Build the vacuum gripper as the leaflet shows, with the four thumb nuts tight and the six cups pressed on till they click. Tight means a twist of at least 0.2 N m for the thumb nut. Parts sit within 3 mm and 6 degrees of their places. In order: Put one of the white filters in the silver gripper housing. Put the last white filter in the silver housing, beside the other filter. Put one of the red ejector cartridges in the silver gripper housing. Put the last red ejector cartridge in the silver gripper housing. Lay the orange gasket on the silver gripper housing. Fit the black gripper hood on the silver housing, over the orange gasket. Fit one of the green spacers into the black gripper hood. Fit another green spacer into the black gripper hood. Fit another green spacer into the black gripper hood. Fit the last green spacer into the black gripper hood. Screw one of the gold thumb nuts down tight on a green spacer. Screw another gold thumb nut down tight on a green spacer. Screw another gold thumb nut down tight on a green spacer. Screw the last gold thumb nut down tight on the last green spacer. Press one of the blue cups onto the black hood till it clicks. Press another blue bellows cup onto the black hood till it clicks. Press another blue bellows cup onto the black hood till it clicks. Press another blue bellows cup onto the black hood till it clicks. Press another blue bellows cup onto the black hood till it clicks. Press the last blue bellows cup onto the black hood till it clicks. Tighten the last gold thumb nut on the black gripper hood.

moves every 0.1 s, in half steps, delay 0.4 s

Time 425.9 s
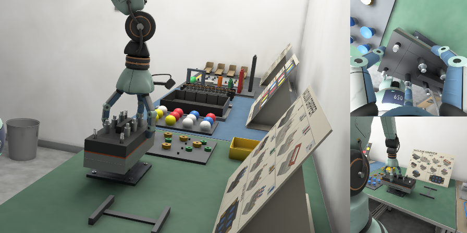C514 R479573513500600500478500402104t500441647i552530647m447530646e425442511

Rt500498500i501501500m499501500
Rt500497500i503502500m497502500
R500500500t500491500i506504501m494504501
Ri506504500m494504500
Rt500496500i503502500m498501500
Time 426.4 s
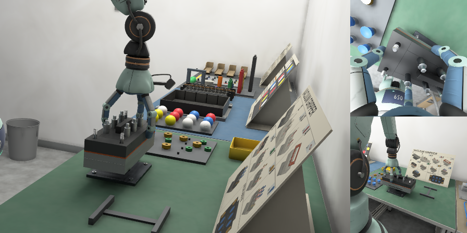C514 R479573513500600500478500402107t500440647i554531646m446531646e425442511

Ri499499500m501499500
Rt500498500i501500500m499500500
Rt500498500i501500500
Ri501501500
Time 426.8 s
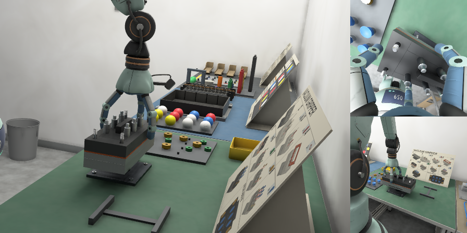C514 R479573513500600500478500402122t500432647i560535647m440535647e425442511

hold
R500496500
R500484500
R500470500
R500452500
R505436504t500511500i492496500m508495500
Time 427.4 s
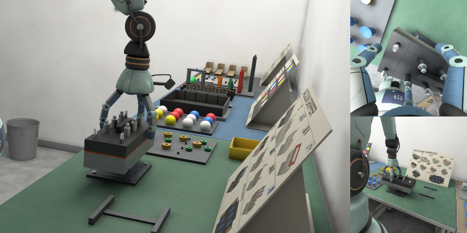C514 R479573513500600500478500402124t500430647i561535647m440535647e425442511

R518424516500498500500t500513500i490494500m511494500
R537436530502492501500t500511500i490494500m510494500
R561472551502488501500t500505500i490494500m511494500
R580506567499486502500t500503500i490494500m511494500
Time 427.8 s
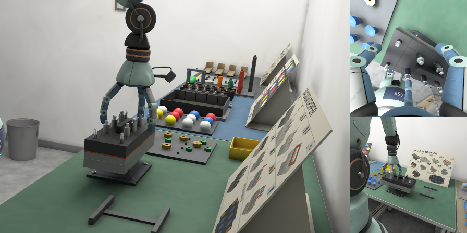C514 R479567513500600500478500402124t500430647i561535647m440535647e421439510

R584526571500484500500t500504500i490494500m511494500
R581536568501484498500t500506500i490494500m510494500
R577546564501484498500t500508500i490494500m510494500
R572556560501486498500t500508500i490494500m510494500
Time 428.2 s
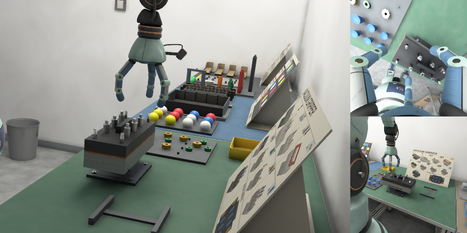C514 R484554518500600500482500402100t500443647i551529647m450529647e419438512

R566568555501486498500t500511500i489494500m511494500
R555572546501488498500t500512500i489494500m511494500
R539572534501492498500t500512500i489494500m510495500
R524566521500496497500t500512500i495497500m505497500
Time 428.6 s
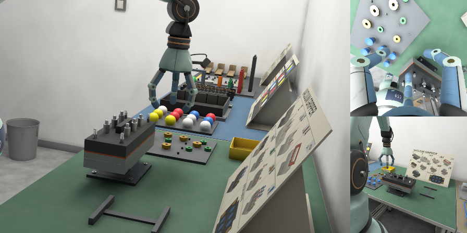C514 R504561534499600500495500400074t500449647i537521647m464521647e435451520

R514556512t500512500i496497500m503498500
R507544504501498498500t500503499i495497498m504497498
R502532501t500510496i484491493m516491493
R500522500t500502499i497499499m502499499
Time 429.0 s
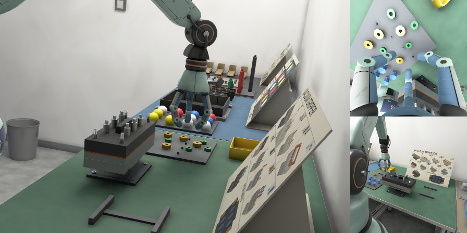C514 R517576545498600500503500400046t500463647i525514647m476514647e447466526

R500512500t500512497i489494495m510494495
R498506499t500497502i508504503m492505503
Rt500499502i507504503m493504503
R500500500
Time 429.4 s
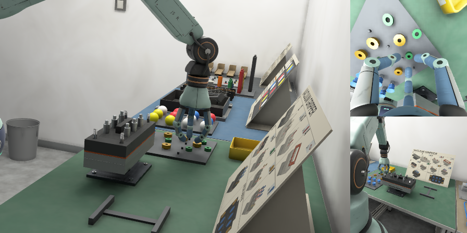C514 R519586546499600500505500400027t500473645i517510645m483509645e451473528

hold
hold
R501508498
R500516497t500505500i496498500m504498500
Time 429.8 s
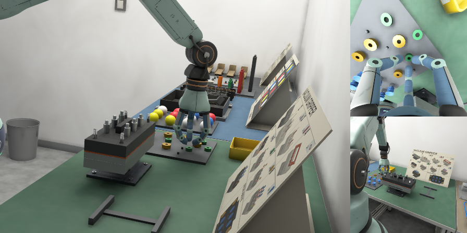C514 R518588546499600500505500400020t500478645i514508644m486508644e451474528

R498520499
R500518500t500505500i496497500m504498500
R500514500t500505500i496497500m504498500
R500510500t500505500i496497500m504498500
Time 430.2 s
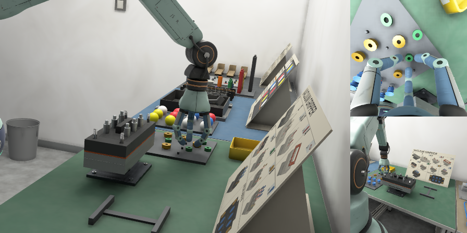C514 R518589546499600500505500400030t500477647i520512647m480512646e452474528

R500506500t500505500i495498500m504498500
Rt500501499i499499499m501499499
Rt500504498i495497497m505497497
Rt500507496i491494495m509494495
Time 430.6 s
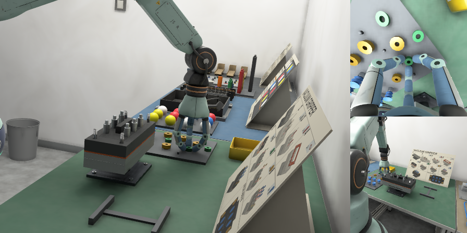C514 R518593546499600500505500400020t500483647i516509647m484509646e453477528

Rt500508496i489493494m511494494
Rm510494495
R500500500
R500490500i490494495
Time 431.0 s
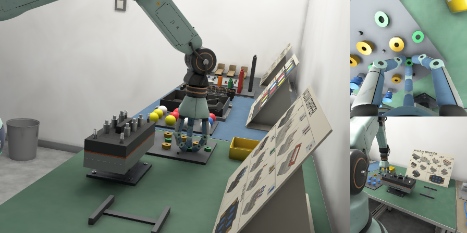C514 R519593546500600500505500400016t500485646i514508646m486508646e453477528

R498474499
R494450495
R488432487
R474418466500498500500
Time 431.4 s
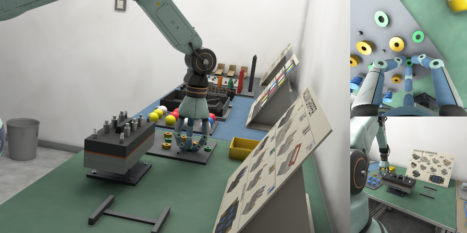C514 R519593546500600500505500400014t500486646i514507646m487508646e453477528

R457412443
R443420426500498500500
R434432418499496502500
R430444412499496502500
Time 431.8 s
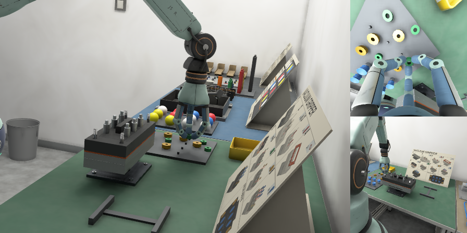C514 R516581544500600500505500400014t500486646i514508646m487507646e449470526

R427452407500496503500i489494495m509496496
R424460404500496503500
R421466402499494502500
R421474402499494502500
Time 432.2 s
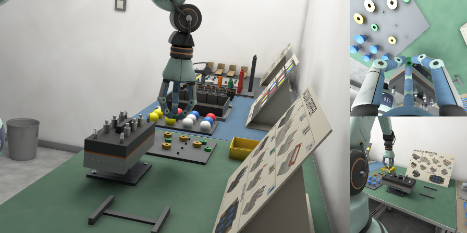C514 R504564527501600500508500400014t500486646i514508646m487507646e436452518

R421480402499496502500
R424486402499496502500
R426494406500496503500
R433502415500496503500
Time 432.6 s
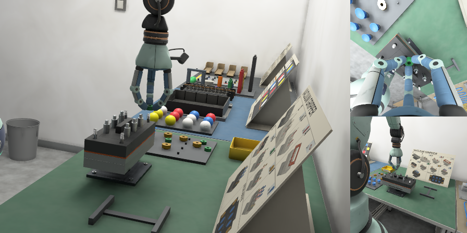C514 R487556507501600500512500401014t500486646i514508646m487508646e421439509

R444510427
R460522449499498502500
R474530466
R488528484
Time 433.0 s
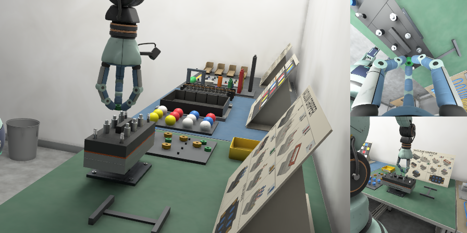C514 R470553486500600501515501401014t500486646i514508646m487508646e409433503

R495524496
R500514500497500500500
R500508500
R500504500
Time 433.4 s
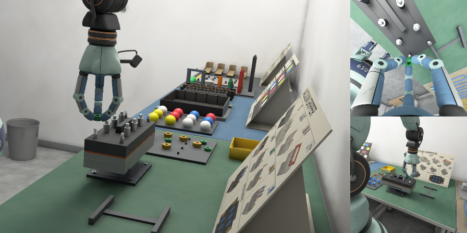C514 R462558476500600501516501401014t500486646i514508646m487508646e407433500

hold
hold
hold
hold
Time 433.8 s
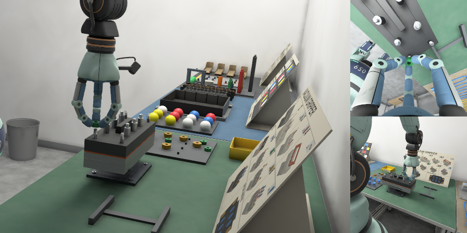C514 R462561476500600500516500401014t500486646i514508646m487508646e409434499

R501502498
R503506497
R501508498
R500510500
R500512500
R500512500
R500510500
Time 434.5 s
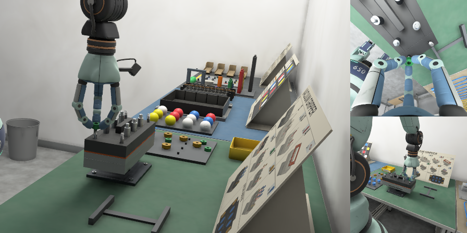C514 R462562475500600500516500401014t500486646i514508646m487508646e410434499

R500510500
R500512500
R500512500i489493494m510496495
R500510500
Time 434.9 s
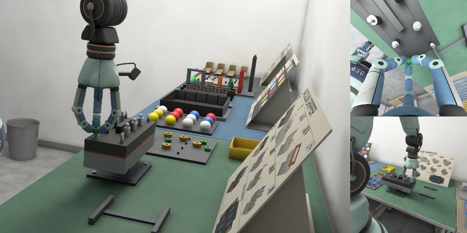C514 R462565475500600500516500401014t500486646i514508646m487508646e412435498

R500508500
R500506500
hold
hold
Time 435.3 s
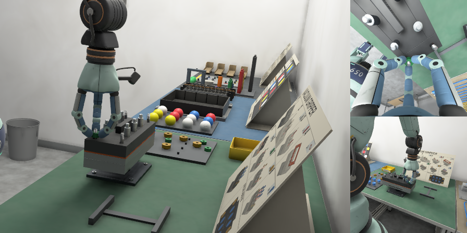C514 R462567475500600500516500401014t500486646i514507646m487508646e413436497

R500498500t500505498i492496496m507497497
R500496500t500501499i498499499m502499499
Rt500499500i501501500m499501500
Rt500497500i503501500m497502500
Rt500494500i504502500m495503500
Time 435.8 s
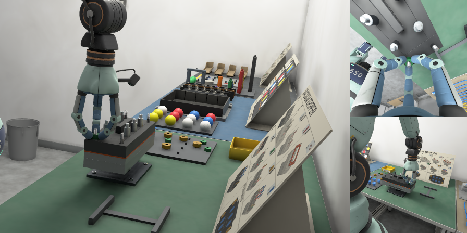C514 R462568475500600500516500401014t500486646i514507646m487508646e414436497

Rt500493500i505503500m494503500
Rm496502500
Ri502502500
hold
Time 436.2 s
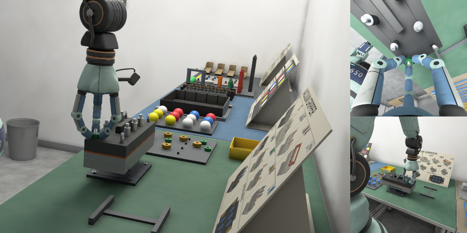C514 R462567475500600500516500401018t500484646i516508647m485509646e414436497

R500498500
R500490500
R500478500
R506458505
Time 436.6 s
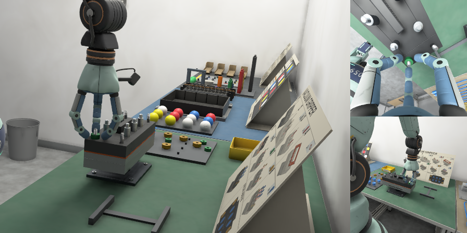C514 R462567475500600500516500401030t500477646i520511646m480512646e414436497

R515444516
R541454544500502500500
R567474572502504501500
R582494585502504501500
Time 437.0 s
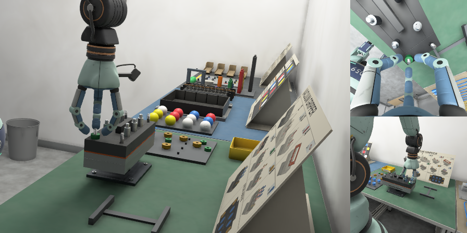C514 R462564475500600500516500401030t500477646i520511646m480512646e412435498

R582508588500504500500
R584516589501504498500
R584520589501504498500
R582526588501504498500
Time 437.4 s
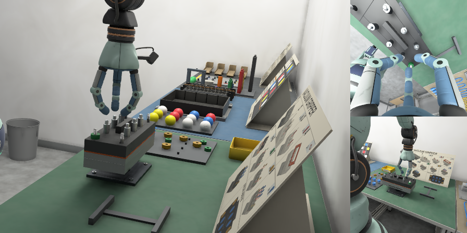C514 R473555487499600500514500401030t500477646i520512646m480512646e410434502

R582530588501504498500
R582532588501504498500
R579534585501504498500
R579540585501504498500
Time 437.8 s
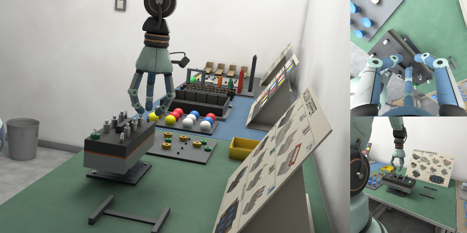C514 R491559506499600499511499401030t500477646i520512646m480512646e423441507

R581544584501504498500
R579548583501504498500
R575550579501504498500
R561550567501504496500
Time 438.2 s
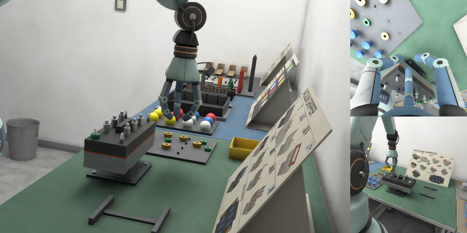C514 R509565525499600499508499400030t500477646i520512646m480512646e437452515

R549550553
R533546535501502498500
R523544520
R511536509
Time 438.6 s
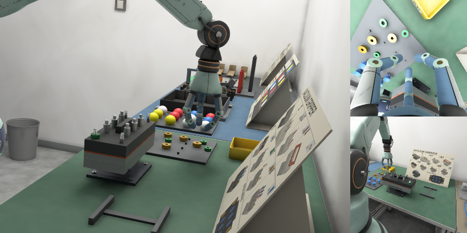C514 R526575543499600499505500400030t500477646i520512646m480512646e450471525

R503526503
R500516500
R500510500
hold
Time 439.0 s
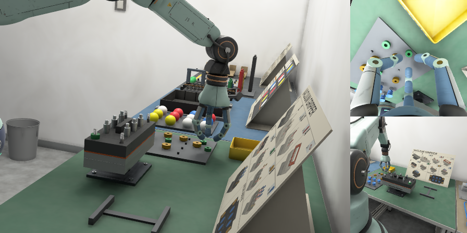C514 R532584550499600500504500400030t500477646i520512646m480512646e456485530

hold
hold
R501508498
R501516498t500504500i496498500m503498500
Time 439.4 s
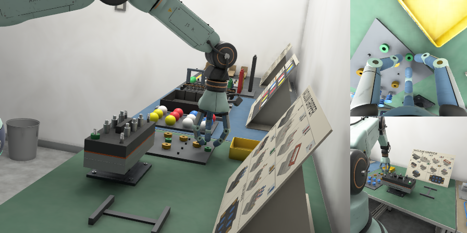C514 R532588550499600500504500400030t500477646i520512646m480512646e457488530

R501520498
R500516500t500504500i496498500
R500514500t500504500i496497500m503498500
R500510500t500504500i496497500m503498500
R500506500t500504500i496497500
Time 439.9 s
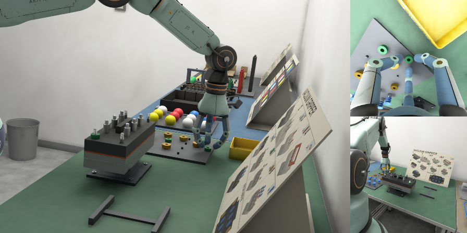C514 R533590550500600500504500400027t500479646i519511647m481511646e458489530

Rt500504501i495498500m503498501
Rt500501500i498499499m501499500
Rt500503498i493496496m505497497
Rt500506496i489494493m509495494
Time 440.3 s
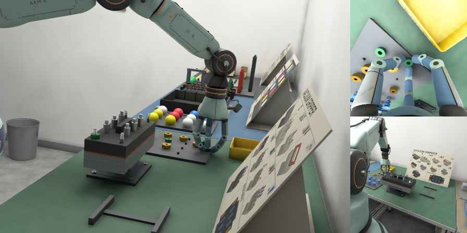C514 R533593550500600500504500400018t500484646i514508647m484509646e458491530

Rt500508496i488493493m510494494
R498500499m508495496
R497488500
R497472497
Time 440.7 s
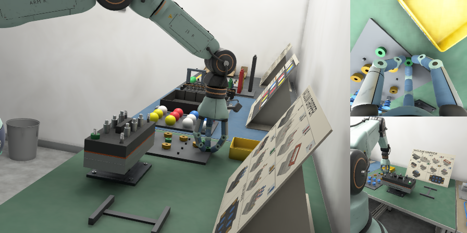C514 R533593550500600500504500400017t500484647i514508647m485509647e458491530

R489456485500496500500
R477446469500488500500
R461438444500480500500
R447438421500474500500
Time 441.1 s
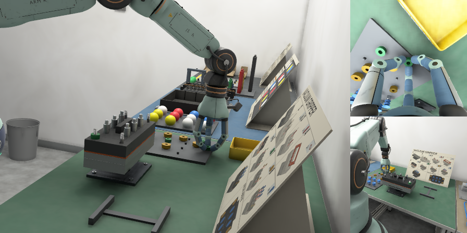C514 R533591550500600500504500400014t500485646i512507646m486508645e458490530

R436442409499470502500
R433448407500468503500i491493495
R433452404500468503500
R431456402499468502500
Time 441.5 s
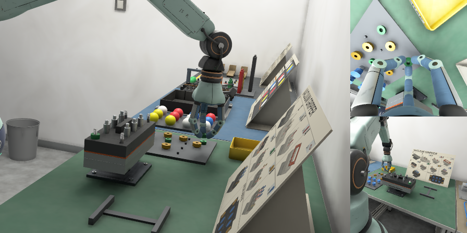C514 R526579541501600500515500401014t500485646i512507646m486508646e453477526

R431458400499466502500
R431460400500466503500
R431464400500466503500
R430468401499466502500
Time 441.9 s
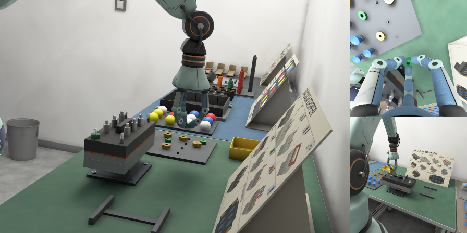C514 R511568520501600500538500408014t500485646i512507646m486508646e442458515

R428470400499466502500
R433476404499466502500
R440486413499470502500
R448496425499476502500
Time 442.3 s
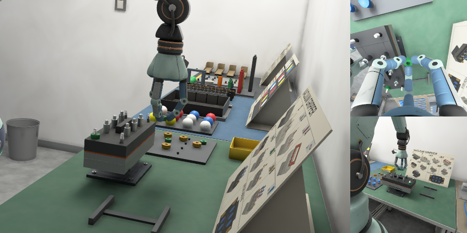C514 R496560498500600500561500421014t500485646i512507646m486508646e429445506

R462508443499482502500
R476520463499488502500
R489524482499494502500
R497522495
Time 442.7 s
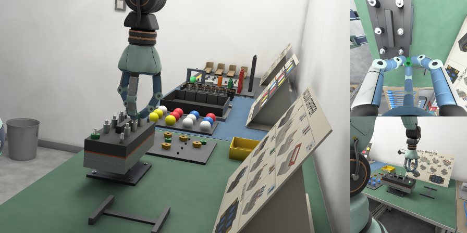C514 R483556481501600500576500435014t500485646i512507646m486508646e418438500

R500516500
R500508500
hold
hold
